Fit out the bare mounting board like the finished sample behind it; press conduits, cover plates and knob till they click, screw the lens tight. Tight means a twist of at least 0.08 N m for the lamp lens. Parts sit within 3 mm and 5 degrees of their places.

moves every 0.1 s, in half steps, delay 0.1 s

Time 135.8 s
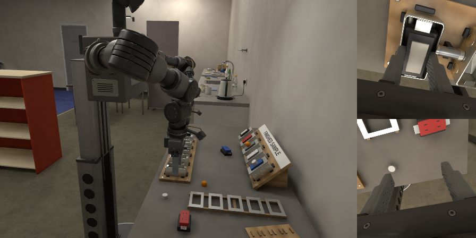C517 R503605444500600500487500401070e476505399 L517637624500600500487500401032e516530674

hold
hold
hold
L502502501500500500514
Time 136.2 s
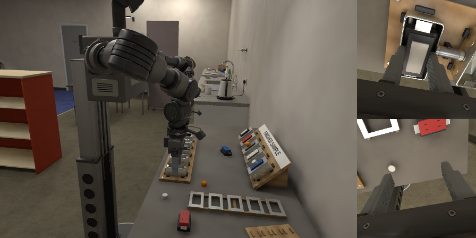C517 R503605444500600500487500401070e476505399 L517637624500600500487500401032e516530673

L502500501500500500513
hold
hold
hold
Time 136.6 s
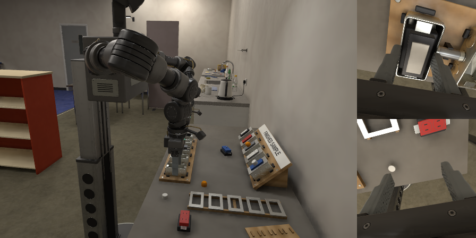C517 R503605444500600500487500401070e476505399 L517637624500600500487500401045e516530674

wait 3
L500482500500496500500
L499466502500492500500
L500458513500480500500
L497464528500470500506
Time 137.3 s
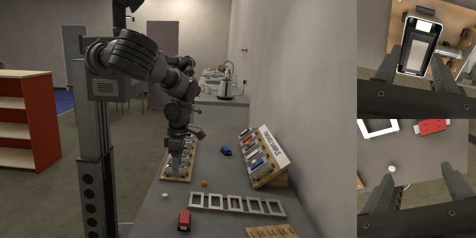C517 R503605444500600500487500401070e476505399 L518634624500600500490500401045e516528674

L497474541500462500500
L498486548500462500500
L498494553499462502500e459482535
L498500553500462500500
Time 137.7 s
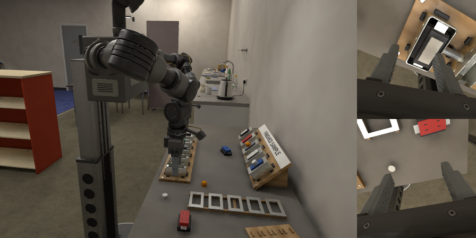C517 R503605444500600500487500401070e476505399 L517628631500600500513500401051e509524682

L498504553500462500500
L496506552500462500500
L498506553500462500500
L498508553500460500500
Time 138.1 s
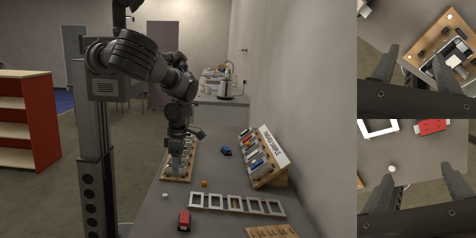C517 R503605444500600500487500401070e476505399 L517629642500600500539500408051e500522688

L498510551500462500500
L498510551502462501500
L498510553502462501500
L498508553500462500500
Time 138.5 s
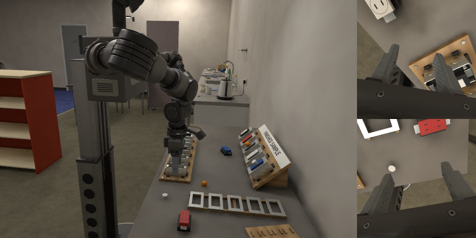C517 R503605444500600500487500401070e476505399 L517631652499600500563500422051e493522693

L498510553501462498500
L496510552501462498500
L496512552500462500500
L498514548500462500500
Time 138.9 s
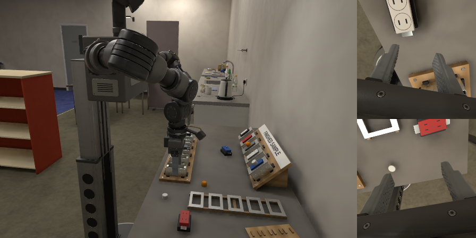C517 R503605444500600500487500401070e476505399 L516633663500600500581500442051e486521697

L499516546500464500500
L498516544500466500500
L500516536500470500500
L499518524500476500500
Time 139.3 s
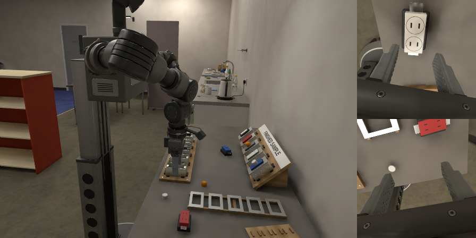C517 R503605444500600500487500401070e476505399 L516636673500600500593500464051e482521698

L500518513501486498500
L500516504500492500500
L499510502
L500504500
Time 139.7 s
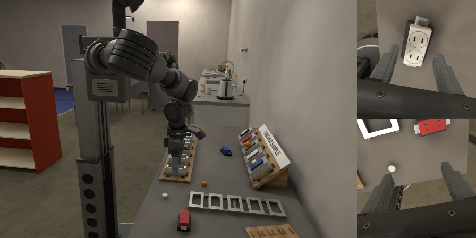C517 R503605444500600500487500401070e476505399 L516639676500600500597500476051e482523698

hold
hold
L499512497
L499524497501502498500
L500530500
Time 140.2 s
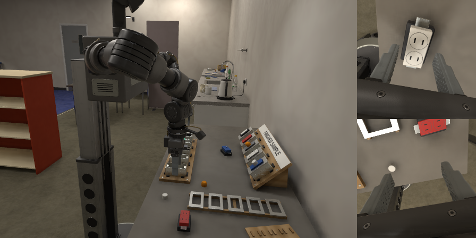C517 R503605444500600500487500401070e476505399 L516641676500600500597500477051e483523698

L500526500
L500518500
L500510500
hold
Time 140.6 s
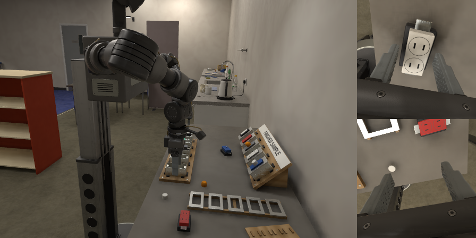C517 R503605444500600500487500401070e476505399 L516646676500600500597500476051e485526696

hold
L498500499500500500470
hold
hold
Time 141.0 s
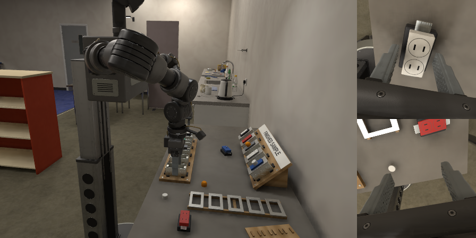C517 R503605444500600500487500401070e476505399 L516646676500600500597500476049e485526696

hold
hold
hold
L500474500
L500444500
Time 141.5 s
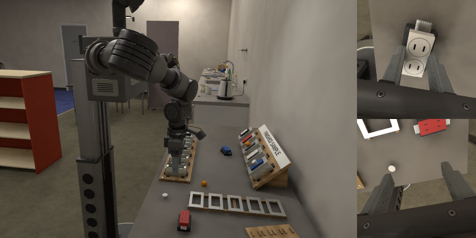C517 R503605444500600500487500401070e476505399 L516646676500600500597500476032e485526696

L499414493500506500500
L497400480500514500500
L495412448500522500500
L494436416500530500500
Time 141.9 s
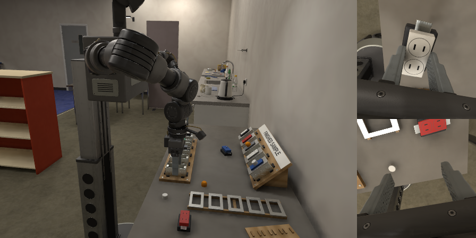C517 R503605444500600500487500401070e476505399 L515632675501600500596499472032e478520700

L494464393500534500500
L497480384500536500500
L495490383500534500500e586512463
L493494382500534500500e601516448
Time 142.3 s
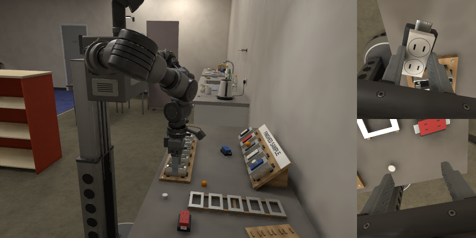C517 R503605444500600500487500401070e476505399 L514622655501600500587499451032e484520698

L493494382501534498500e609518437
L493496379501536498500e614524424
L493496379500536500500e616524407
L493498382500534500500e612524391
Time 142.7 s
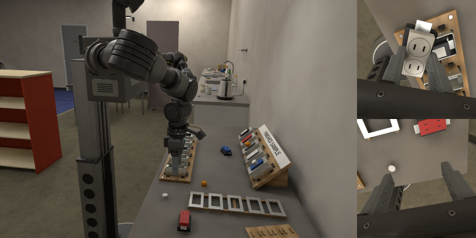C517 R503604444500600500487500401070e476505399 L512621631503600500573498432032e505523685

L493498382500534500500e608520378
L493496379501534498500e604518360
L493496379501534498500e596504345
L492496384501534498500e580492341
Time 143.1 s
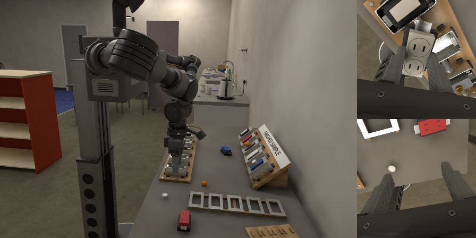C517 R503605444500600500487500401070e476505399 L511621607503600500554498416032e527528660

L492496384501534498500e564490342
L492494384501534498500e545494348
L492494384500534500500e530480349
L491494383500534500500e518476352
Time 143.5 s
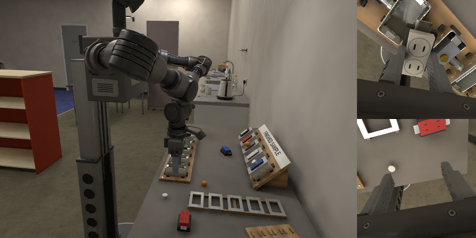C517 R503605444500600500487500401070e476505399 L509620583504600500533499406032e540527628

L491498383501534498500e507482360
L491500383501534498500
L493508386501534498500
L493518395501532498500
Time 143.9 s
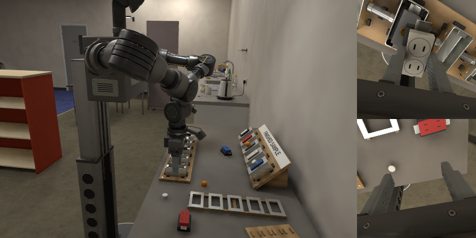C517 R503605444500600500487500401070e476505399 L507620560505600500509500400032e541523599

L496532421499526497500
L498540447499522497500
L498538477498514499500
L499530493
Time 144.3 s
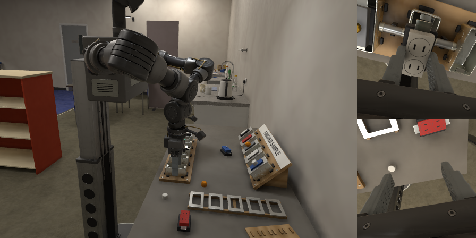C517 R503605444500600500487500401070e476505399 L506625542506600500490500401032e537529583

L501516503
hold
hold
hold
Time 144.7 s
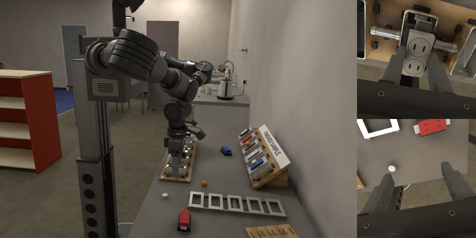C517 R503605444500600500487500401070e476505399 L506629542506600499487500401032e536532583

L502510501
L503522504502500501500
L505530503
L506526501
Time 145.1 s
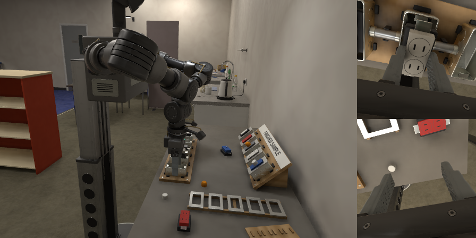C517 R503605444500600500487500401070e476505399 L506632542506600499487500401032e536534583

L506520501
L502512501
L500506500
L497502501
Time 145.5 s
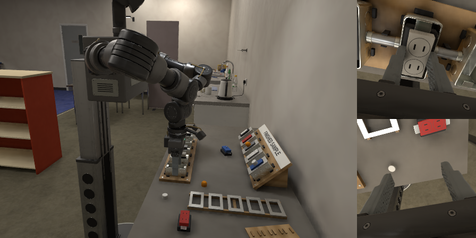C517 R503605444500600500487500401070e476505399 L507636542505600500487500401032e536537584

L493500501
L490500502
L493504501501500507500
L497506501503500513500
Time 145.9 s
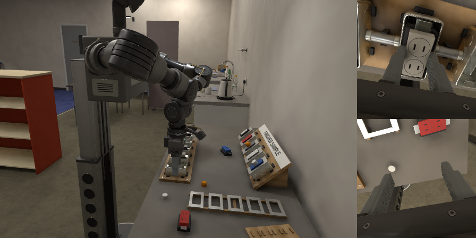C517 R503605444500600500487500401070e476505399 L506636542506600500487500401032e535537584

L502506501
L503504499500500504500
hold
hold
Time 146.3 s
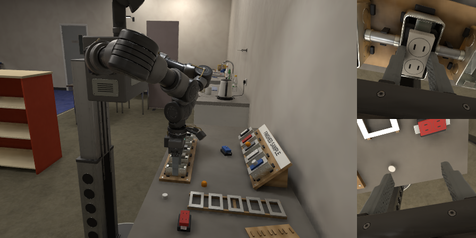C517 R503605444500600500487500401070e476505399 L506637542500600501487501401032e536538586

hold
hold
L500500500500500500500
hold
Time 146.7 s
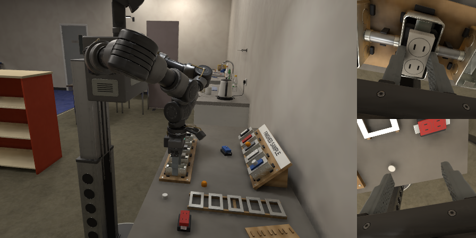C517 R503605444500600500487500401070e476505399 L506637542500600500487500401032e536538586

hold
hold
L500500500500500500514
L500502500500500500513
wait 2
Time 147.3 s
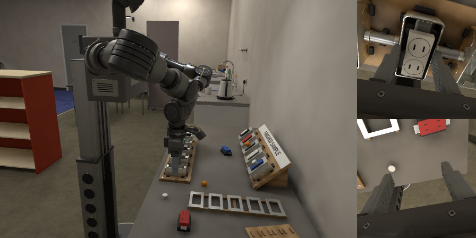C517 R503605444500600500487500401070e476505399 L506637542500600501487501401045e536538586

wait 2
L501478503499504502500
L508460506499508502506
L536456523500520500500
L560468540500532500500
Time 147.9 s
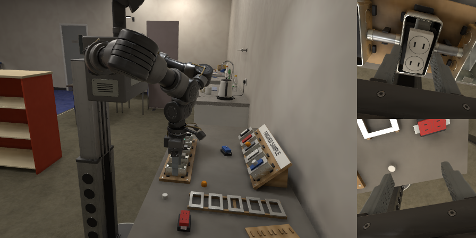C517 R503605444500600500487500401070e476505399 L507633542499600500484500401050e537535587

L579482552500538500500
L583494554500538500500
L584504555500538500500
L583506552500538500500
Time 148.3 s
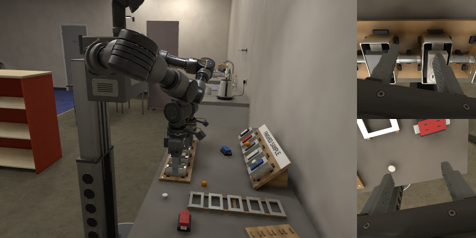C517 R503605444500600500487500401070e476505399 L521629551500600500461500408051e541527599

L583508554500540500500e505480552
L582506556500540500500e504474545
L582508556500538500500e501484541
L583508554498538499500e498504548
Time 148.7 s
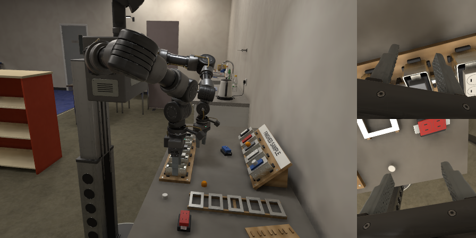C517 R503605444500600500487500401070e476505399 L538631562499600501438500422051e542523609

L583508554498540499500e498506539
L584508555500540500500e496506534
L584506555501540498500e496512529
L583508554501538498500e496510521
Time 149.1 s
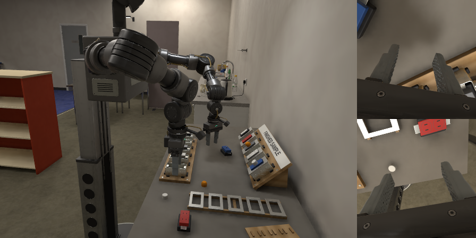C517 R503605444500600500487500401070e476505399 L555632572499600500419500442051e542523617

L578512554501538498500e498500504
L573512547498536499500e499506497
L561518538498532499500e497522496
L547522531500524500500e496526491
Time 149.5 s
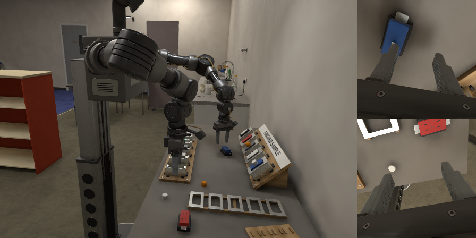C517 R503604444500600500487500401070e476505399 L571634583500600500406500465051e541525619

L528520516501514498500e497520489
L512520508501508498500
L502514501
hold
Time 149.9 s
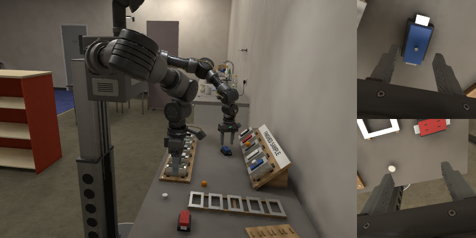C517 R503605444500600500487500401070e476505399 L578639587500600500403500477051e541530617

L498500499
hold
hold
L501514498
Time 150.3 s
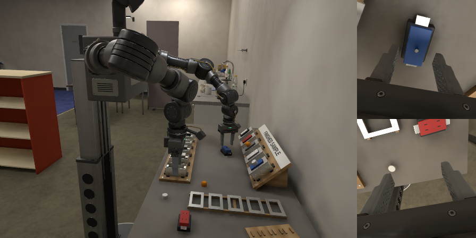C517 R503605444500600500487500401070e476505399 L578639587500600500403500477051e541530617

L501526498
L499532497
L500528500
L500520500e495526497
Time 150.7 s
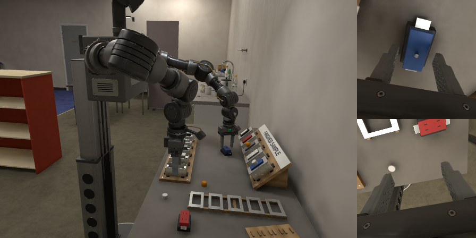C517 R503605444500600500487500401070e476505399 L578643586500600500403500477051e540534615

L500512500
hold
hold
hold
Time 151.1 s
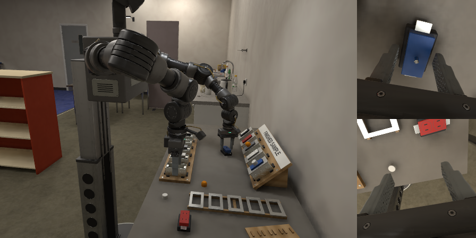C517 R503605444500600500487500401070e476505399 L578647586500600500403500477051e539537615

L500500500500500500470
hold
hold
hold
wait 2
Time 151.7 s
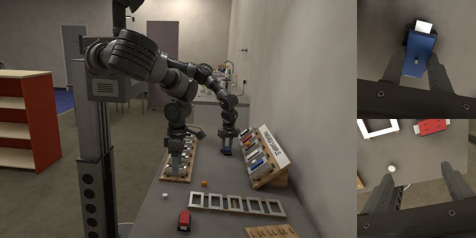C517 R503605444500600500487500401070e476505399 L578647586500600500403500477032e539537614

hold
hold
L496474498500496500500
L490450493500492500500
L472434472500482500500
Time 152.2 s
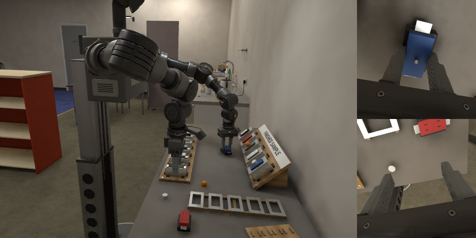C517 R503605444500600500487500401070e476505399 L578644586501600500403501475032e539536615

L448438448500472500500
L428448429498466499500
L420462423498464499500
L418472419500464500500
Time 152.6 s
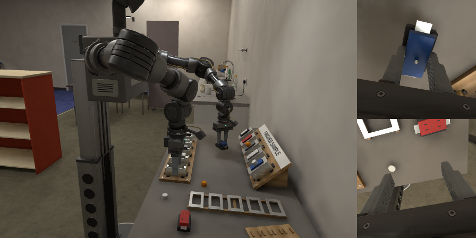C517 R503605444500600500487500401070e476505399 L567632576501600500410501457032e541528620

L418478419500464500500
L418480419498466499500
L418480419498466499500
L417480421500464500500
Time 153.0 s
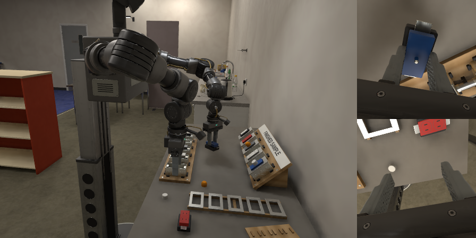C517 R503605444500600500487500401070e476505399 L550627559503600499423502436032e541529614

L416478418500464500500e499494423
L418478419499464497500e497484418
L420478420499466497500e494474407
L419478422498466499500e489474404
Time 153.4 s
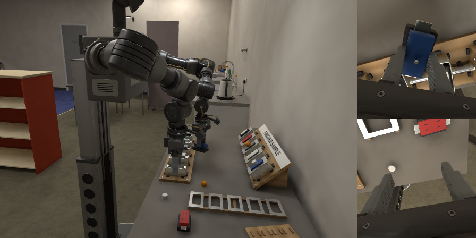C517 R503605444500600500487500401070e476505399 L533623543504600499441502419032e541529600

L417476421498464499500e482468396
L417480421498464499500e474478397
L418486419498464499500e466496399
L421500421498466499500e462514408
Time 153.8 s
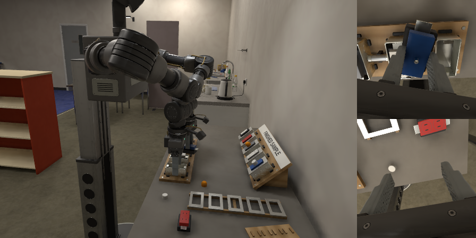C517 R503605444500600500487500401070e476505399 L516619528505600500463502407032e537524579

L429516428498468499500
L448538448498472499500
L469548473498478499500
L488544492
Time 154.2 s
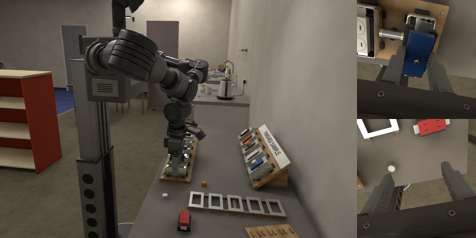C517 R503605444500600500487501401070e476505399 L503624515506600500484501401032e528529563

L498530499498496499500
L502516501
hold
hold
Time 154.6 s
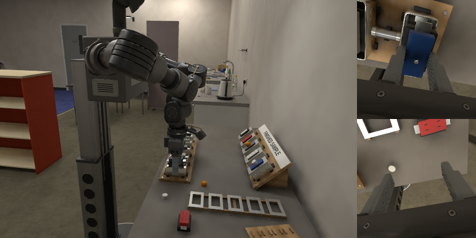C517 R503605444500600500487500401070e476505399 L503630514506600499487500401032e526534561

hold
hold
L500512504
L502524505
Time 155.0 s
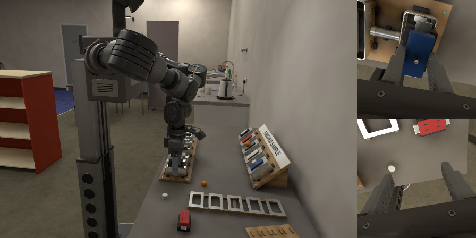C517 R503605444500600500487500401070e476505399 L502630514506600499487500401032e526535561

L504530505
L506526501
L503518499
L502510501
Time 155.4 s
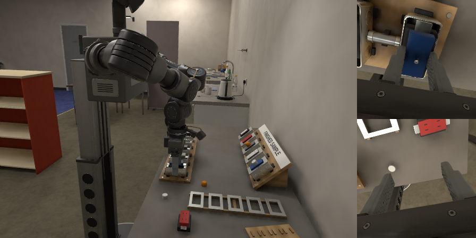C517 R503605444500600500487500401070e476505399 L503635515506600500487500401032e525538562

L500504500
L499502502
L495500502
L490500502
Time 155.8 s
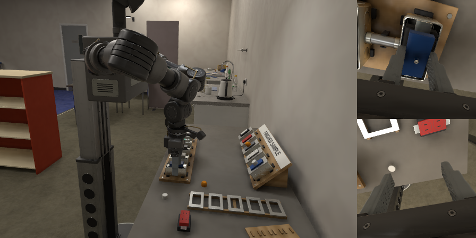C517 R503605444500600500487500401070e476505399 L503636515506600499487500401032e525539562

L493504501501500507500
L497508501503500513500
L502506501501500512500
L502504501
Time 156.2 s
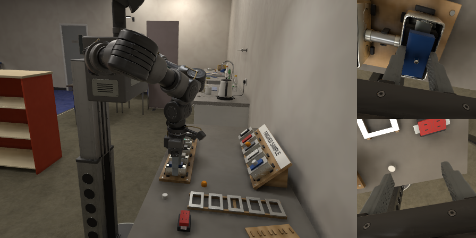C517 R503605444500600500487500401070e476505399 L503637515501600501487501401032e525540563

L502502501
hold
hold
hold
L500500500
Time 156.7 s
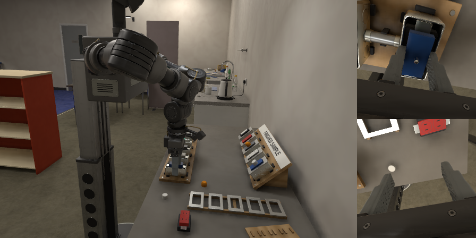C517 R503605444500600500487500401070e476505399 L503637515500600500487500401032e526540564

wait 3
L500500500500500500515
L502502501500500500513
hold
hold
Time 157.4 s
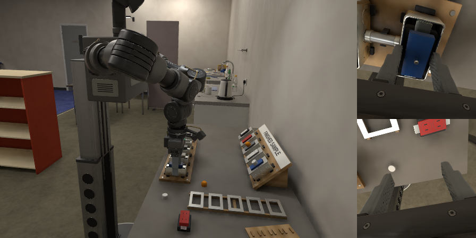C517 R503605444500600500487500401070e476505399 L503637515500600500487500401045e526540563

hold
hold
R499500502500546500500 L500474504
R500500500500586500500 L500448513
R502506496500580500500 L505436543
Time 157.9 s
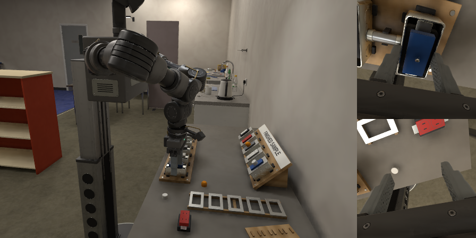C517 R503605444500600500468501405070e476505399 L503634515500600500487500401045e526539564

R505516491500548500481 L512442576e542454562
R509526487500532500500 L518454601e546442576
R514534482499534502500e496532495 L519466611e541448582
R513538480499538502500 L516476616e536462593
